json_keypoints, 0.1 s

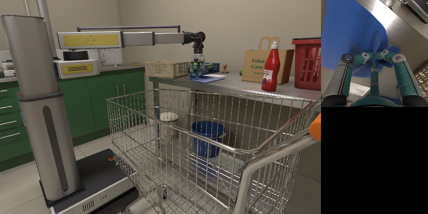R 696 -431 927, 0 0 -100, 0 100 0, 5, tips 0 -12 143, 9 4 142, -9 5 142. Camera -302 -1211 1112, 61 73 -31, 76 -65 -3
{"arm": {"points": [695.9, -431.1, 1046.5, 695.9, -443.5, 926.5, 695.9, -418.8, 926.5], "thumb": [0.0, -11.6, 142.9], "index": [8.9, 3.6, 141.8], "middle": [-8.6, 4.9, 142.4]}}

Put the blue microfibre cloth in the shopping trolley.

{"arm": {"points": [696.0, -431.2, 1073.4, 696.0, -453.8, 953.4, 696.0, -408.6, 953.4], "thumb": [0.0, 13.2, 125.9], "index": [-21.2, -12.5, 115.0], "middle": [21.3, -12.3, 115.0]}}
